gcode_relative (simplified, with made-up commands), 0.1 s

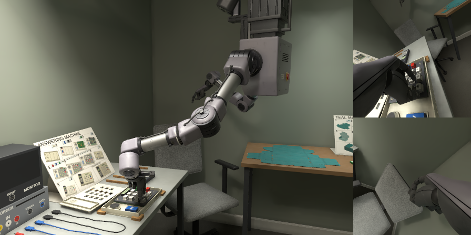R 592 -425 369, 0 0 -100, 100 0 0, 0, tips 33 78 94, 26 110 121, 5 40 64, -11 37 59, -27 36 54. L 356 527 57, 5 -16 -99, -54 82 -16, 13, tips 15 -27 124, 22 -66 126, 5 -43 74, -11 -40 66, -27 -38 59. Base. Camera -374 1344 543, 55 -82 -14, -83 -56 -1

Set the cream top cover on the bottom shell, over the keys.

T2 G91 G1 X1.8 Y1.2 Z4.3 A0.0 B0.0 C2.5 S12.7
